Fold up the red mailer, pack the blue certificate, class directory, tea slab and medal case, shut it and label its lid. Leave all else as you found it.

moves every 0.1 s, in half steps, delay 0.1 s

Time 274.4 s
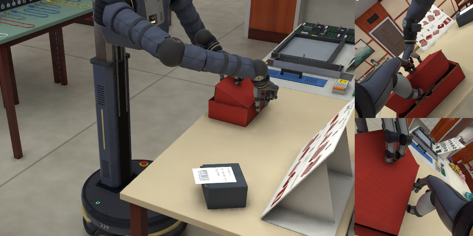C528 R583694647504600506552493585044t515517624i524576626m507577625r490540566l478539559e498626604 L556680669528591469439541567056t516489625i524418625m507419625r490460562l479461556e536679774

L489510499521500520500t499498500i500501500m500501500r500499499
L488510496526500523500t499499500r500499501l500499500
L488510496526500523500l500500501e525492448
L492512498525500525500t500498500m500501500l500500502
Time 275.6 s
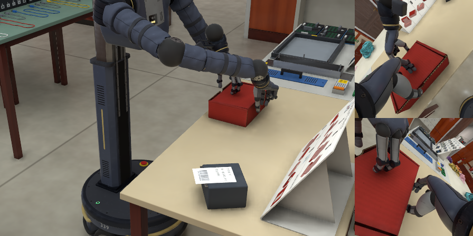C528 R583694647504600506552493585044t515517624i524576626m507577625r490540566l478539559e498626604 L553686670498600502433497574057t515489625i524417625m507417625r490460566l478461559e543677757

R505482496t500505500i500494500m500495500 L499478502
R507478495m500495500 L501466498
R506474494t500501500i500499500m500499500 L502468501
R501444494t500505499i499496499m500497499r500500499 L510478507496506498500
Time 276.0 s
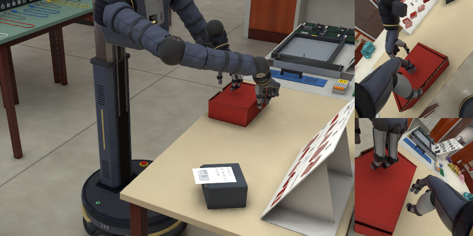C528 R585690646504600506552493585034t515522624i524571626m507572625r490540566l478539559e498625604 L552681670497600503433496574056t515489625i524418625m506418626r490460566l478461560e544676755

R494412490501502498500t500502500i500499500m500498500r500499500e484448474 L516490513495510497500
R476410469506508494500t500504499i500497499m500497499r500500499e455450452 L520496517495512497500
R456430445507514490500t501509499i500495499m500495499r500500497l501501498e427464437 L520496517495512497500
R443452424508520489500t500499500i500501500m500500501r500500501l501500500 L518496517495512497500
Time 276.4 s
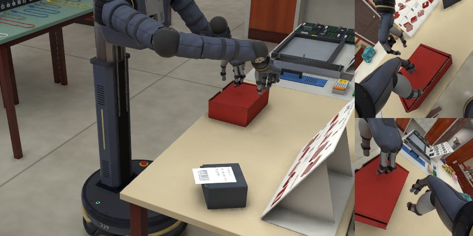C528 R581674641507599507556490582028t515525624i524568625m507569625r490540565l478539559e494617598 L556679673499600499439500579056t515489625i524418625m506418626r490460566l478461560e546675759

R437468414509520487500t500497501m500502501r500500501 L519498515495512497500
R435474414510520485500r500500502 L521498516495512497500
R436476416510520485500e389500457 L520496517494512499500
R436474416509522487500 L519496519496512500500
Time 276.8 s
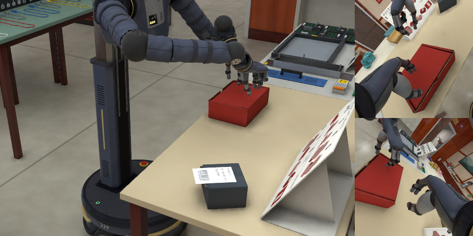C528 R566665621521597512567476570030t515524624i524569625m507570625r490540566l479539559e465614582 L561678677501600495447505585056t515489625i524418625m506418626r490460566l478461560e548673769

R436474416509522487500 L522496518495512497500
R434476415509520487500 L520498517495512497500
R434476415509520487500 L520498517495512497500
R436476416509520487500e405500500 L520496517495510497500
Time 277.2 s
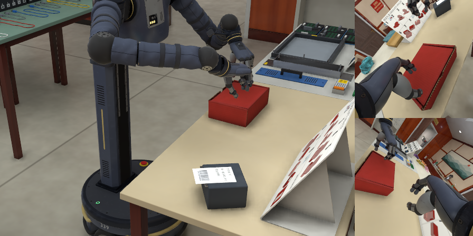C528 R554660605532594514574466559031t515524624i524569625m507570625r490540566l479539559e447615579 L565678680502600492454508589056t515489625i524418625m506418626r490460566l478461560e548671775

R438478415509520487500e414494504 L520496517495510497500
R441480415509518487500e426496508 L520496517494512499500
R443480411509518487500e431494511 L522498518496512500500
R444482409508518489500 L522498518495512497500
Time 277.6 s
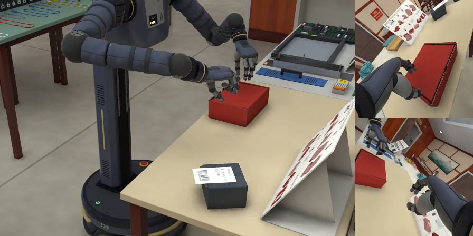C528 R541655586544589515577454545031t515524624i524569625m507570625r490540566l479539559e428615580 L570677684502599487462513592056t515489625i524418625m506418626r490460566l478461560e549669782

R445484408507516490500 L520498517495512497500
R447484408507514490500 L520496517495512497500
R449486408506516489500 L521496516495512497500
R450488406506516489500 L521498516495512497500
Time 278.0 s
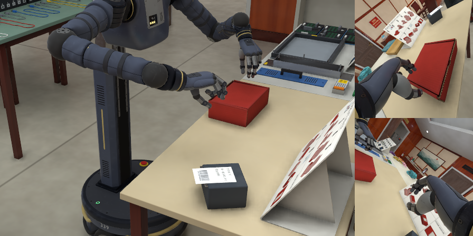C528 R529651566553584514577446532031t515524624i524569625m507570625r490540566l479539559e417614582 L574676687503599483471517594056t515489625i524418625m506418626r490460566l478461560e549665788

R450488406507514490500 L522498518496512498500
R450486406507514490500 L522496518496512500500
R450486406506514489500 L520496517494512499500
R450488406505514491500 L520498517495512497500
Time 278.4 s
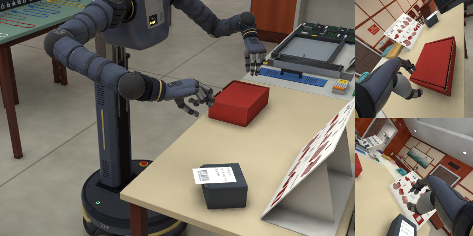C528 R517647542562578511575437519031t515524624i524569625m507570625r490540566l479539559e414616583 L580675691503598479481521596056t515489625i524418625m506418626r490460566l478461560e550661794

R450488406506516492500 L520498517495512497500
R452486407507516490500e532538494 L520498517495512497500
R454488415505514491500e541542495 L521496516495510497500
R472498447503508495500 L513498509
